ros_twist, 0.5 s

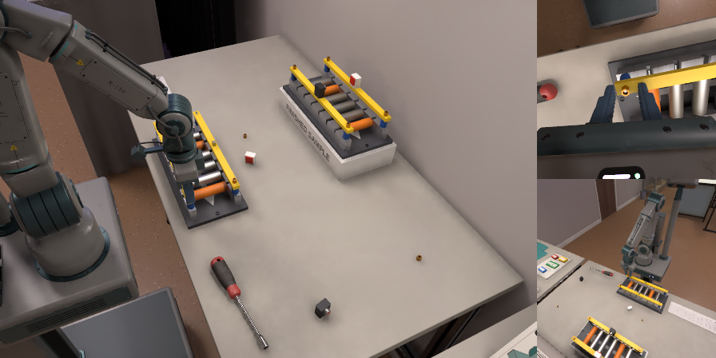R 345 -5 97, 0 0 -100, 11 99 0, 30. Base. Camera 234 -697 843, 29 63 -72, 91 -41 1

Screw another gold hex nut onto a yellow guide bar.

twist: {linear: {x: 0.130, y: -0.025, z: 0.080}, angular: {x: 0.09, y: -0.28, z: 0.50}}
gripper: {position: 0.030}
cmd_vel: {linear: {x: 0.000, y: 0.000}, angular: {z: 0.000}}
